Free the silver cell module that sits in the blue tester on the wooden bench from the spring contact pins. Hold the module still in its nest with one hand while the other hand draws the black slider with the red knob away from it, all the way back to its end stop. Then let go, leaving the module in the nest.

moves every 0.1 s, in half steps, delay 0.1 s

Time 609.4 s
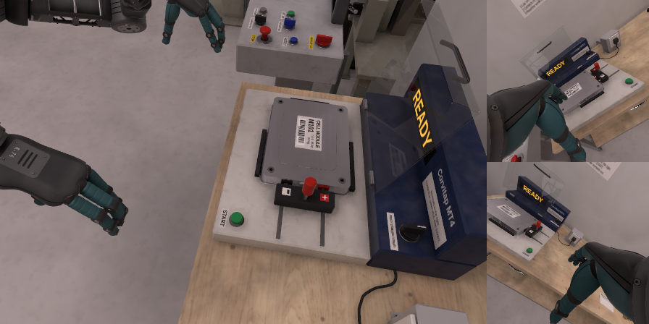C553 R448607308499600500599501484096t515488623i521606624m504606625r487607622e377608253 L478610414500600500401500517096t515512623i521394624m504394625r487393622e427626475

hold
B505500500
B518500500
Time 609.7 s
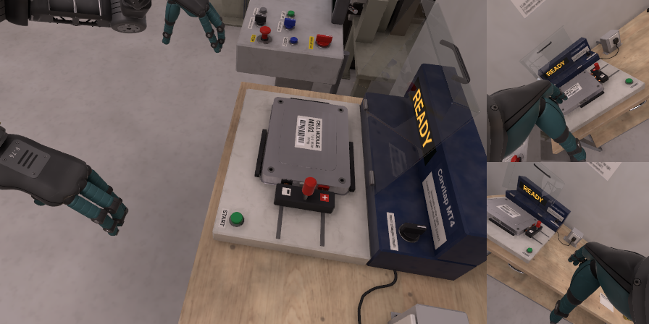C553 R448607308499600500599501484096t515488623i521606624m504606625r487607622e377608253 L478610414500600500401500517096t515512623i521394624m504394625r487393622e427626475

B534500500
B548500500
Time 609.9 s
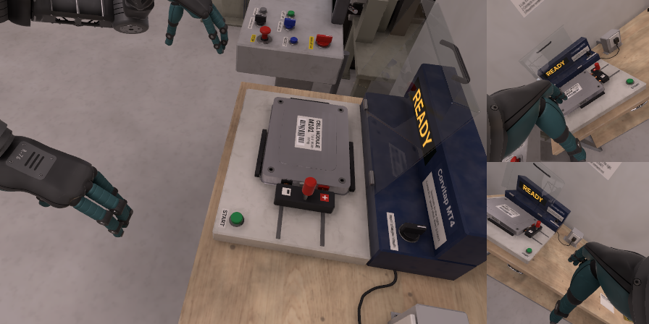C553 R451607308499600500599501484096t515488623i521606624m504606625r487607622e379608253 L481611414500600500401500517096t515512623i521394624m504394625r487393622e429626475

B555500501
B554500501
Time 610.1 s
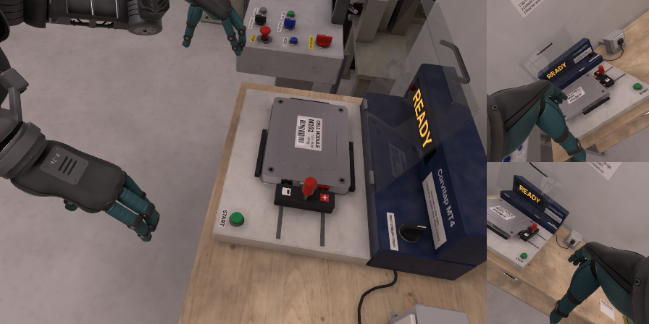C553 R462607306499600500599500484096t515488623i521606624m504606625r487607622e388608251 L492610412500600500401500517096t515512623i521394624m504394625r487393622e438626473

B544500500
B529500500
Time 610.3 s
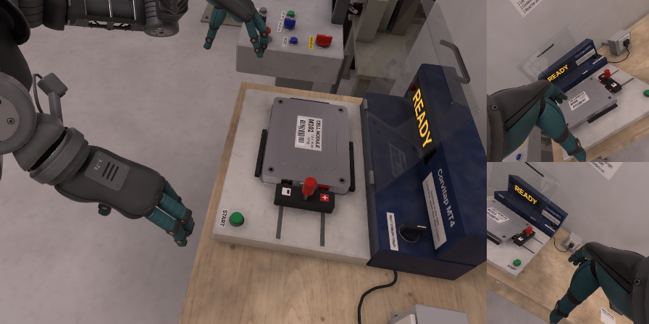C553 R474606304500600500599500484096t515488623i521606624m504606625r487607622e400608249 L504610410500600500401500517096t515512623i521394624m504394625r487393622e449626472

B512500500
hold
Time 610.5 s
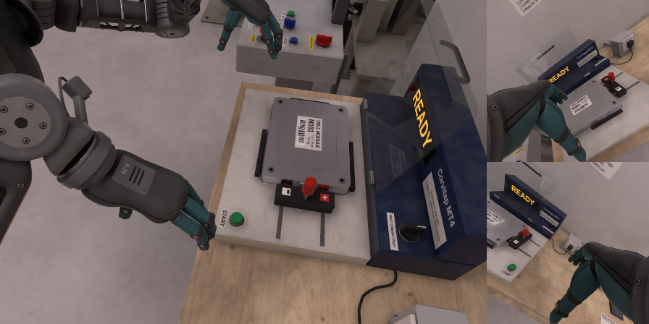C553 R479606303500600500599500484096t515488623i521606624m504606625r487607622e407608248 L509610409500600500401500517096t515512623i521394624m504394625r487393622e457626470

hold
hold
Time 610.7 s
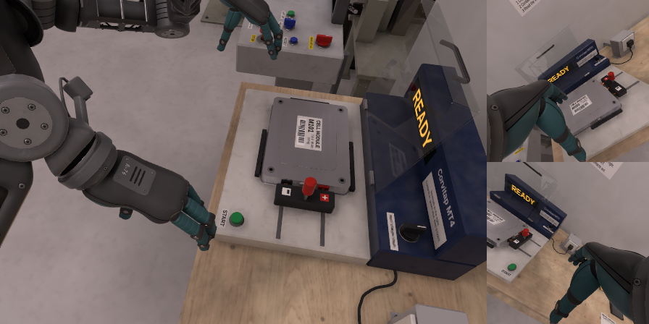C553 R478607303499600500599501484096t515488623i521606624m504606625r487607622e408608248 L508610409500600500401500517096t515512623i521394624m504394625r487393622e457626470

hold
hold
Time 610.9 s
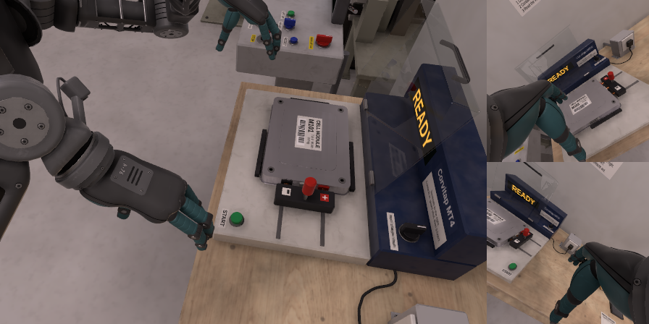C553 R478607303499600500599501484096t515488623i521606624m504606625r487607622e407608248 L508610409500600500401500517096t515512623i521394624m504394625r487393622e457626470

hold
R524508518t500506501i500494501m500493500r500493500e514488508 L518514498t500494501i500506501m500507500r500507500e498494510
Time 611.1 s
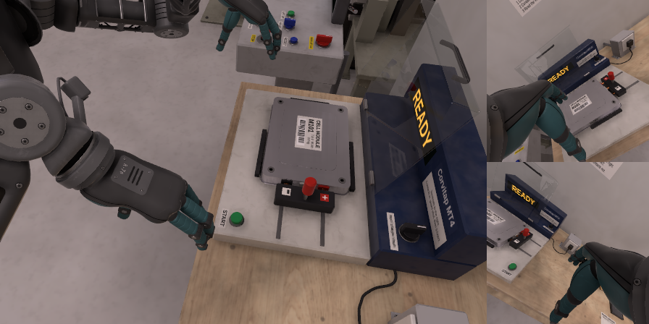C553 R478607303499600500599501484096t515488623i521606624m504606625r487607622e407608248 L508610409500600500401500517096t515512623i521394624m504394625r487393622e457626470

R551518537t500512501i500488501m500488500r500488500e536484521 L538526499t500489501i500512501m500512500r500512500e496488518
R571524553t500513501i500486501m500488500r500488500 L556538499t500488501i500514501m500512500r500512500e493482526
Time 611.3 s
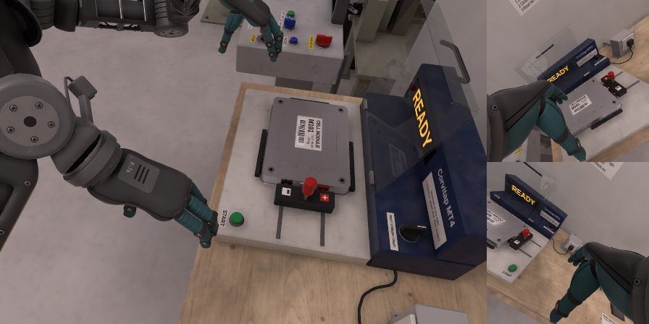C553 R481608305499600500599501484096t515491624i521602625m504603625r488603622e408607248 L510612409499600500401499517096t515509624i521398625m504398625r488397622e457626471

R579528560t500513500i500488500m500488500r500488500 L562542499t500487500i500512500m500512500r500512500e496486518
R583530564t500512500i500489500m500488500r500488500 L562548497t500496500i500501500m500501500r500506500e498500504
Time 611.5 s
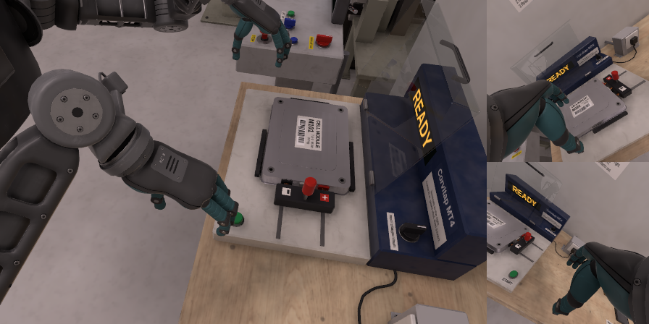C553 R489610311499600500599501484078t515500624i521592626m504594625r488594622e414606252 L516616409499600500401499517079t515500624i521408626m504406625r488405622e456624473

R585532562t500512500i500489500m500488500r500488500 L562550497t500483500i500508500m500505500r500507500
R585532562t500506500i500496500m500495500r500495500 L560552495t500496500i500501500m500501500
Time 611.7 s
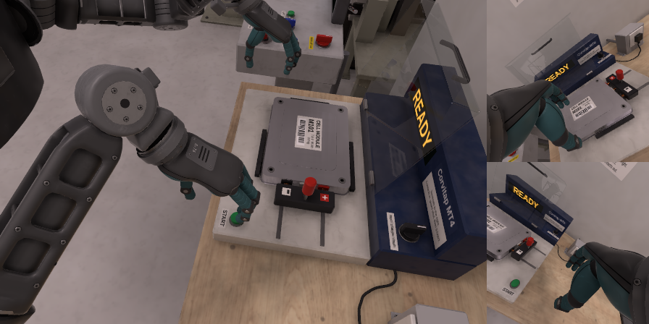C553 R498613317499600500599501484063t515508624i521585626m504586625r488586622e421607258 L523621409499600500401499517072t515496624i521410626m504408625r488410622e456623474

R585534562t500504500i500496500m500495500r500495500 L560554497t501482499i500510500m500507500
R583534564t500502500m500499500 L558556497t500504500i500501500m500504500
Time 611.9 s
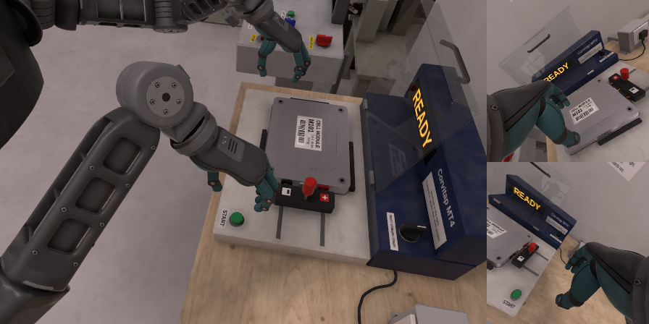C553 R506617324498600500599502484055t515512624i521582626m504583625r488583622e427607265 L529626408499600500401499517062t515489625i521414626m504411625r488413622e456625472

R583534562t501513499i500492499m500495499 L556556497
R583536562t500505500i500497500m500498500 L554558497i500497500
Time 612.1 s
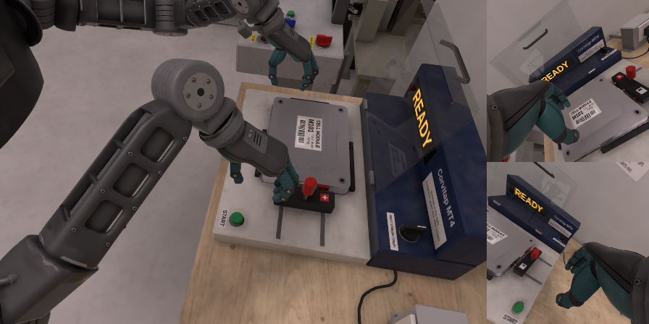C553 R515620330498600500599502484052t515514624i521580626m504581625r488580622e432607272 L535632408499600500401499517056t515486625i521417626m504414625r488414622e457626471

R581540560t501514498i500492499m500494499 L552560497500498498500e503522474
R581544560498500496500t499494500i500503500m500501500 L550564497
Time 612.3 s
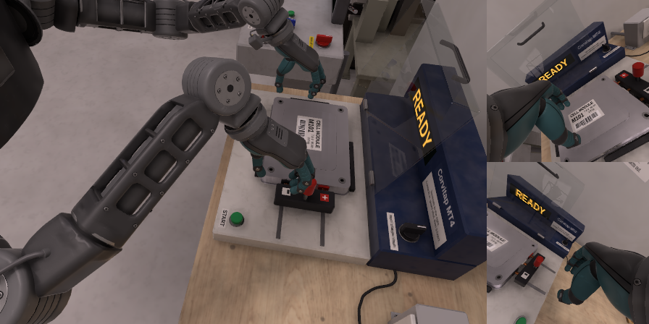C553 R524624336498600500599502484042t516520624i521576625m504579625r488580622e437607279 L541638408499600500401499517062t515492625i521415626m504414625r488414622e457628469

R579548558m500501500 L546566497
R573556554 L542566499
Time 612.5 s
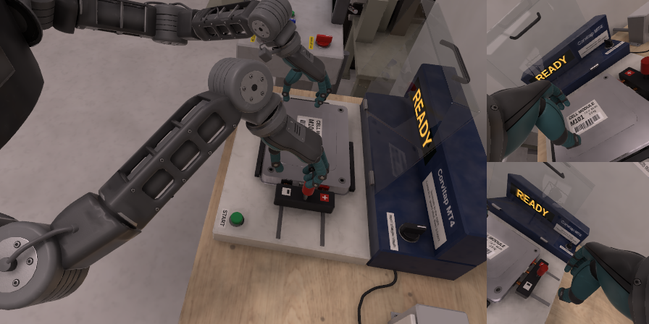C553 R532629342499600500599501484040t515521624i521575625m504578625r488580622e441606288 L546645407499600500401499516063t515492625i521415626m504414625r488414622e457630465

R565566547 L536568499
R547576535e511526562 L526568499
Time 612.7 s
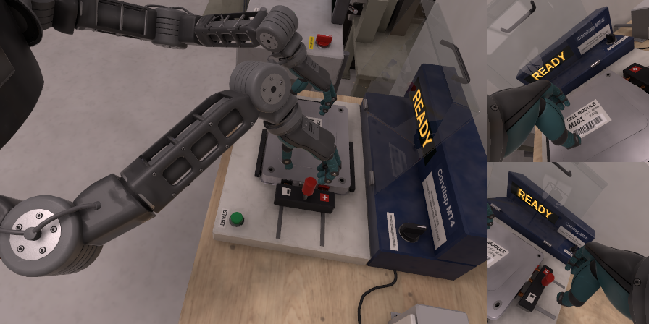C553 R539635348499600500599501484048t515515624i521579625m504579625r488580622e444606297 L550652407499600500401500516063t515492625i521414626m504414625r488414622e457631463

R530578523 L518562498
R516570510 L512550500
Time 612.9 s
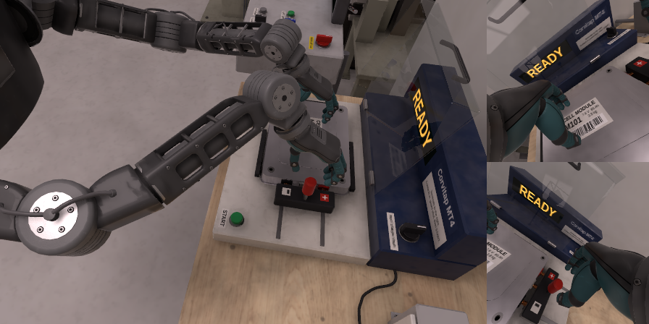C553 R544643351499600500599501484049t515515624i521579625m504579625r488580622e445608304 L553659407500600500401500516063t515492625i521414626m504414625r488414622e457633462

R508558502 L506538498
R502544500 L504526498
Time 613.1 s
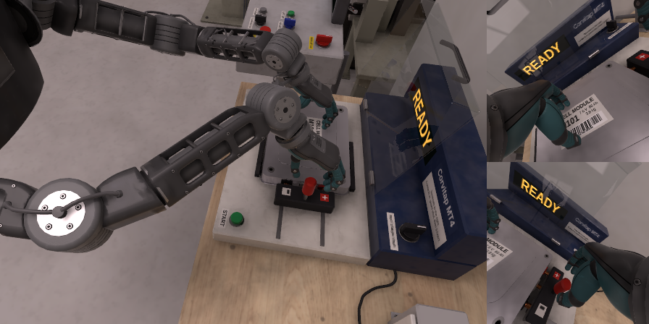C553 R545650352500600500599500484049t515515624i521579625m504579625r488580622e445611307 L554663407500600500401500516063t515492625i521414626m504414625r488414622e457635461

R500530500 L502518500
L500510500
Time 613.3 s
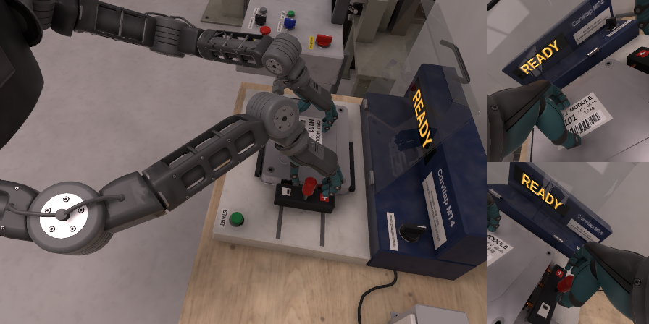C553 R545654352500600500599500484049t515515624i521579625m504579625r488580622e445614307 L554666407500600500401500516063t515492625i521414626m504414625r488414622e456636461

R500504498
R500500498
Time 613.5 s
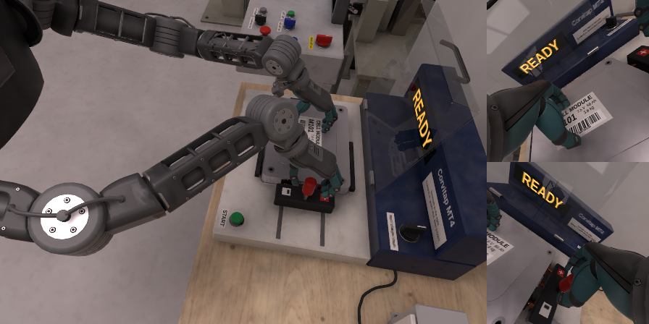C553 R545655352500600500599500484049t515515624i521579625m504579625r488580622e445614307 L554666407500600500401500516063t515492625i521415626m504415625r488414622e456636460

hold
Rt501501500r500497500 Li500500499
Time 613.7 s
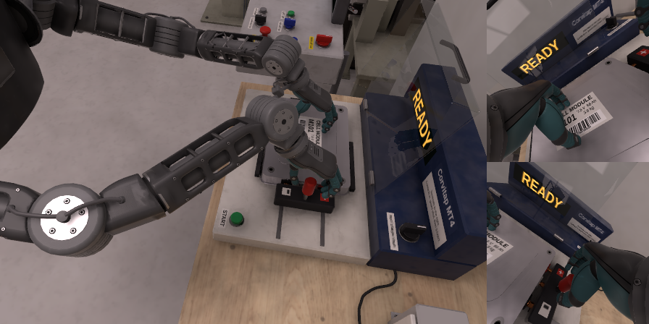C553 R545655352500600500599500484049t515515624i521579625m504579625r488580622e445614306 L554666407500600500401500516063t515492625i521415626m504415625r488414622e456636461

Rt501508500i500497500m500499500 L498506500
Rt500505500i500496500m500496500r500496500 L498510500t500499499
Rt500511500i500488500m500489500r500488500
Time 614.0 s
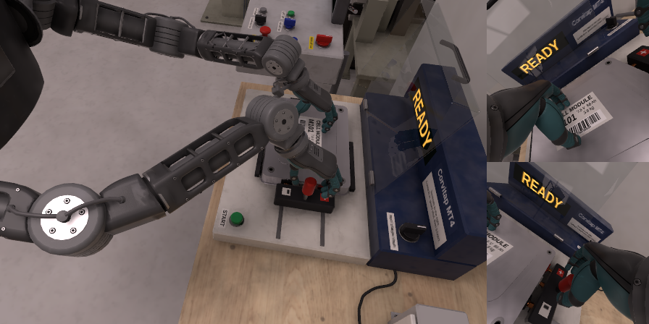C553 R545655352500600500599500484047t515516624i521578625m504579625r488578622e445614307 L554666407500600500401500516063t515493625i521415625m504415625r488414622e456636460

Rt500510500i500489500m500489500r500488500 L498510500i500500501
Rt500510500i500489500m500488500r500488500 Lt500498500
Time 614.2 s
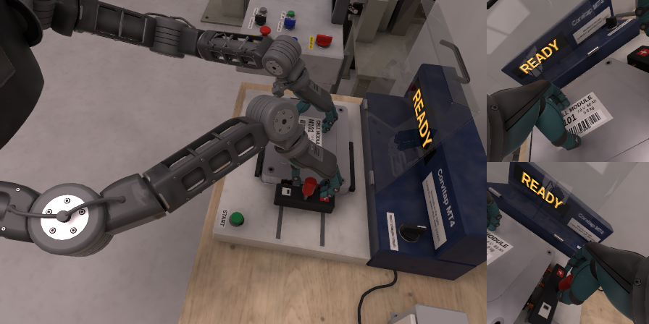C553 R545655352500600500599500484038t515521624i521574625m504575625r488574622e445614307 L554666407500600500401500516063t515493624i521415625m504415625r488414622e456637460

Rt500504499i500497499m500499499r500496500 Lm500499501
Rt501517494i500491497m500497498r500498500
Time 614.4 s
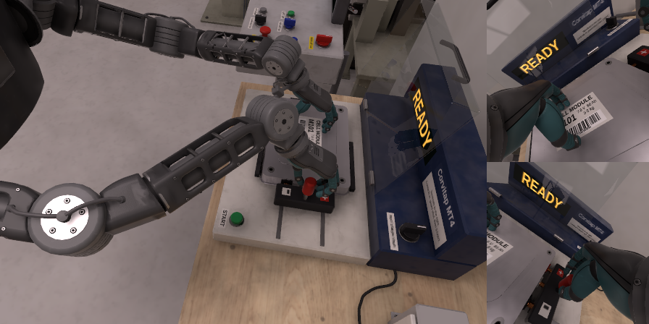C553 R545655352500600500599500484024t515527624i521566625m504567625r488565622e445614307 L554666407501600500401501516063t515493624i521415625m504415625r488414622e456637461

Rt503529488i499486495m500494497 Lt500498501m500498501
Rt503526490i499488496m500494498
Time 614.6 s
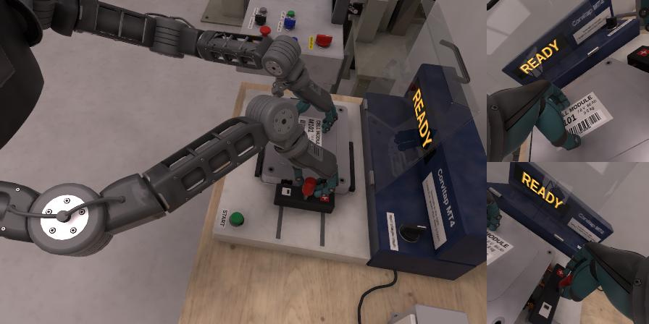C553 R545655352500600500599500484020t515529624i521563624m504566624r488564622e445614307 L554666407501600500401501516063t515492624i521415626m504415625r488414622e456637461

Rt503526490i499491497m500493498
R502498486500500500500t503528487i500489496m501491497
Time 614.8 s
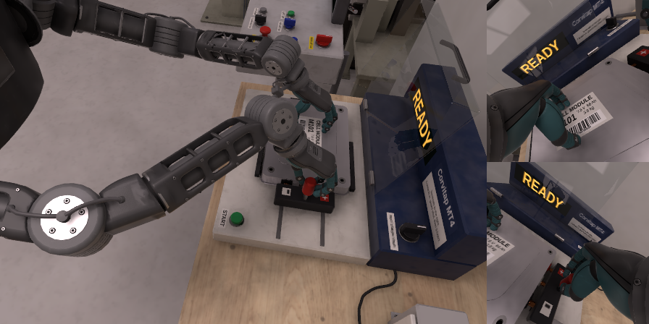C553 R545655352500600500599500484014t516533622i521559623m504566624r488563622e445614307 L554666407501600500401501516062t515492624i521415626m504415625r488414622e456637461

R500498476t503530486i500488495
R499500462t503532485i500484494m501487496r500497500 Lt500499500
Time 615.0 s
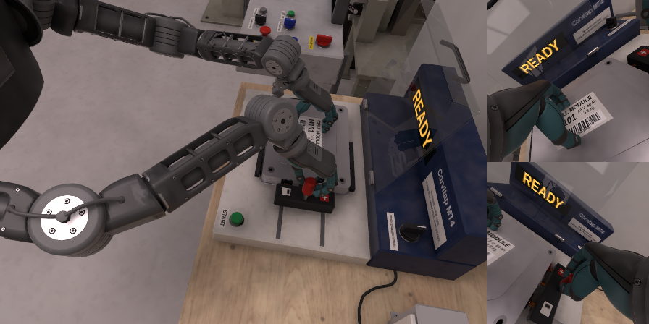C553 R545655352500600500599500484014t516533623i521559623m504566624r488563622e445614306 L554666407500600500401501516062t515492625i521415626m504415625r488414622e456636460

R497500452r500496500
R497500448t501530486i498486495 Lm499498500
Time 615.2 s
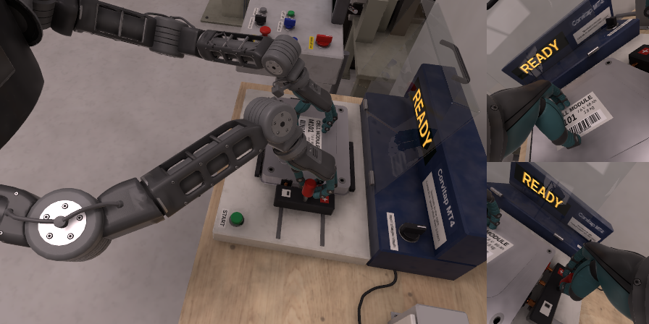C553 R544655350500600500599500485013t517534623i522558623m504566624r488563622e444615304 L554666407500600500401501516062t515492625i521415626m504415625r488414622e456637460

R497500456t499524489i498494498m500485495r500497500
R495500470t499514494i499493498m500492498r500496500
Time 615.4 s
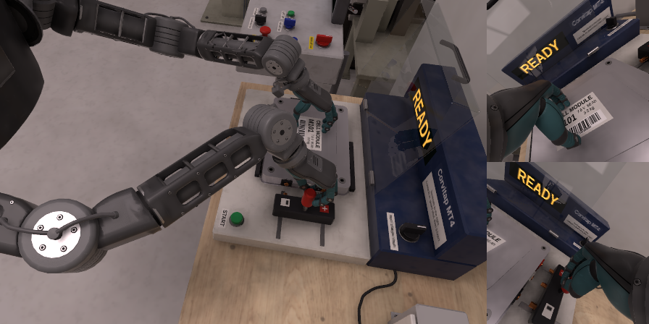C553 R544655345500600500599500484000t519544620i522553622m504562624r488560622e443615300 L554666407500600500401501516062t515492624i521415626m504415625r488414622e456637460

R494500476t499508498i500495499m500494499
R495500476t498503500i500497500m500495499 Li500500499
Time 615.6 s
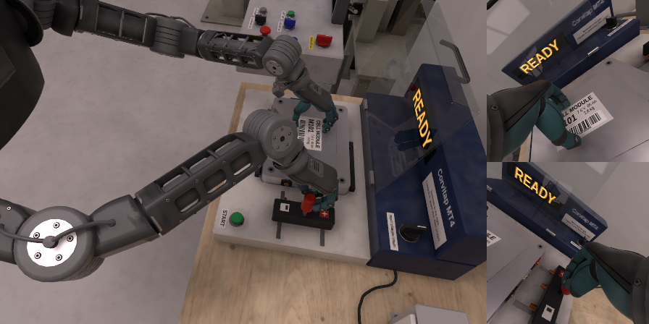C553 R544655343500600500599500485000t519545620i520555623m504562624r487559622e443616298 L554666407500600500401501516063t515493624i521415626m504414625r488414622e456637460

R494502478t496500500i500498500m500495499r500497499
Rt495498501i500499500m500495499
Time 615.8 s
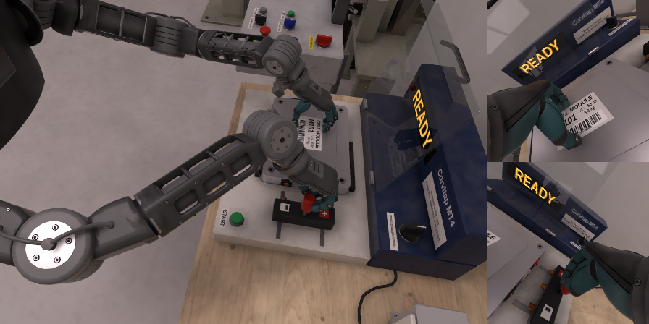C553 R544655342501600501599500485000t521544621i521555623m504562625r488557622e443616297 L554666407500600500401501516064t516493624i521415626m504413625r488414622e456637460

Rt494496501i500500501m500496499 Lt499497500
Rt493495502 Lm500500501
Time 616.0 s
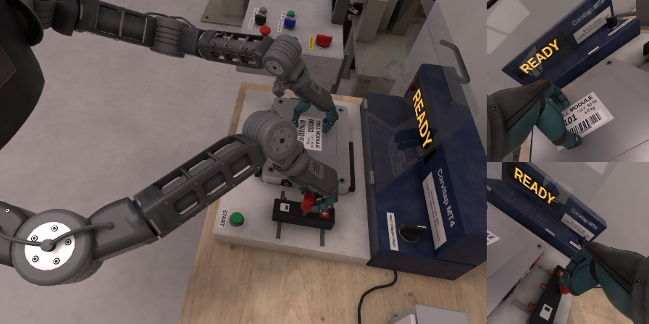C553 R544654342501600501599500485000t523544621i521556624m504562626r487555621e443616297 L554666407500600500401500516064t516493624i521415625m504413625r488414622e456637460

Rt492491502i500504500m500499499r500504501 Lt498497500i500500501
Rt491484503i500510500m500505499r500510501 Lm501500501
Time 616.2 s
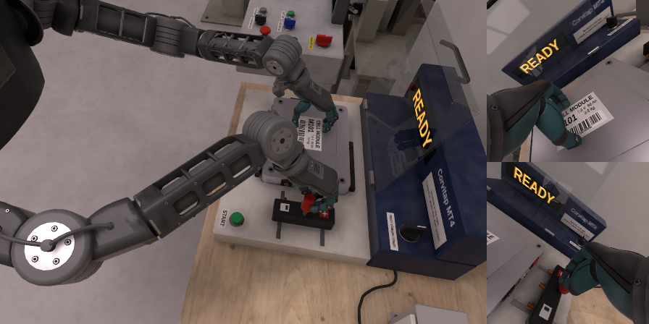C553 R544654342501600501599500485001t524544621i521556625m504562626r487555621e443616297 L554666407500600500401500516064t516493624i521415625m504414625r488414622e456637460

Rt491479503i500515501m500509500r500515500
Rt490480502i500512501m500509500r500510499
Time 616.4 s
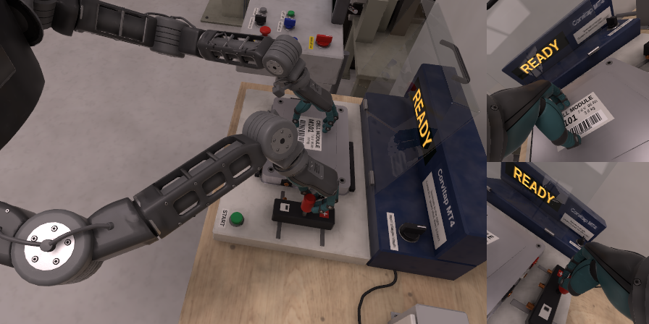C553 R544654342500600500599500484007t524540622i521560625m504564625r487559622e442616296 L554666407501600500401501516063t515492624i521415626m504414625r488414622e456637460

Rt491486500r500509500 Lm501500500
Rt497494500r500505500
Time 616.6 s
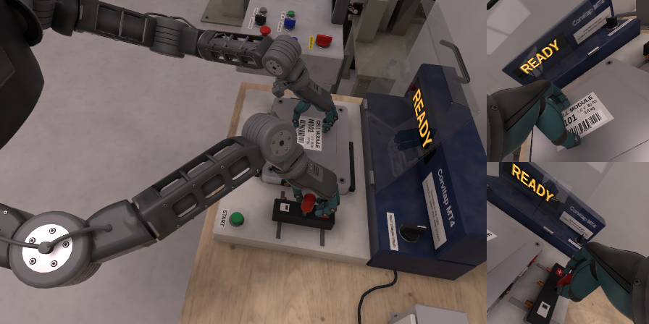C553 R543655340500600500599500484030t517524624i521570626m504570626r487568621e442616296 L554666407501600500401501516062t514491624i521415626m504414626r488414622e456637460

Rt500499500 Lm500501500
R498496500t502498500i500505500m500505500r500506500 L496506500m500501500
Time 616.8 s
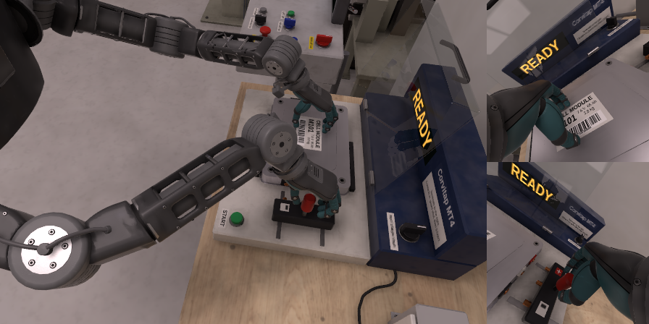C553 R543655340500600500599500484038t513519624i521572626m504572625r487571622e442616296 L554666407501600500401501516062t514491624i521415626m504414625r488414622e456637460

R498480500t502491500i500512500m500511500r500512500 L496488500t501499500
R494456498t501491500e502488498 L492462502i500500499
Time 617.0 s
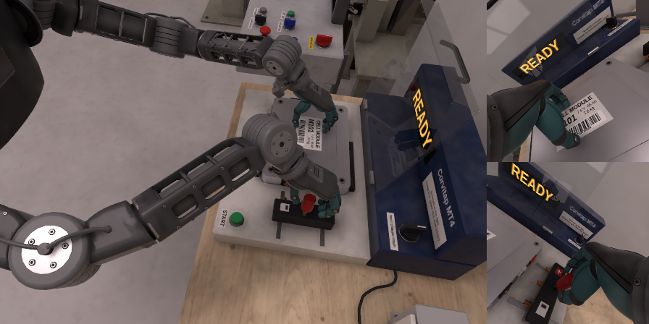C553 R543655340500600500599500484039t514519624i521573626m504573625r487573622e442616296 L554666407500600500401500516062t514491624i521415626m504414625r488414622e456636460

R486428496 L486426508t501501500
R474410491r500502500 L478402514
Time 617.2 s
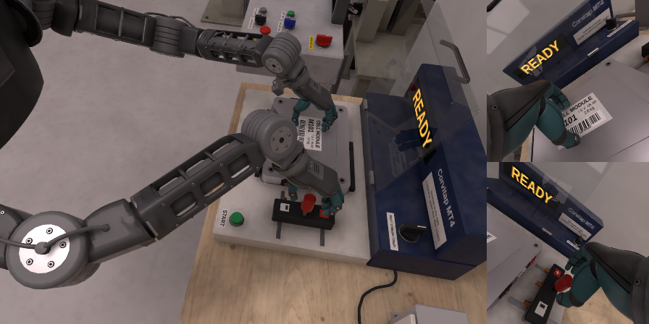C553 R543651340500600500599500484054t515512624i521582626m504581626r487582622e442614296 L553663407500600500401500516061t515490624i521415626m504415625r488414622e456636461

R456406485 L464398521i500499500e503468532
R442416481 L449408525t500501500e497472540
